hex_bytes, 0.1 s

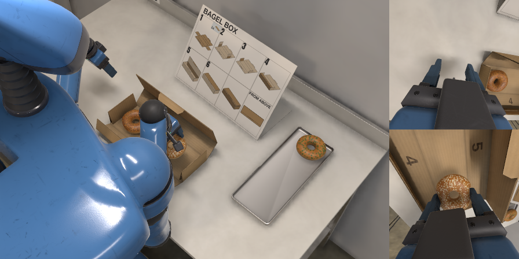R -72 1257 860, 18 96 20, 65 -27 71, 73. L -313 1248 1180, 30 92 23, 72 -6 -69, 60. Base. Camera 1356, 0 81 59, 100 0 0

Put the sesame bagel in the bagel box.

8AD7F385084F7F98013BE8008008008008008005C1800800800
